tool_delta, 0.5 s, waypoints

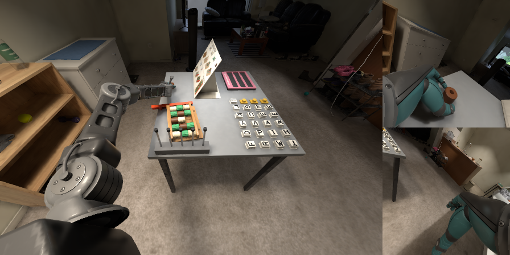R 409 395 -280, 0 100 0, 89 0 45, 96, tips 15 -12 123, 21 106 124, 4 106 125, -13 107 122. L -155 528 900, 44 51 74, 86 0 -51, 29, tips 15 -16 124, 15 -77 125, 7 -43 75, -10 -40 66. Base. Head 63 49. Camera 556, 0 75 66, 100 0 0

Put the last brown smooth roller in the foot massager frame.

R500500499 L499500504500500500499t500500500i500500500m500500500r500500500 B500500500 E499500
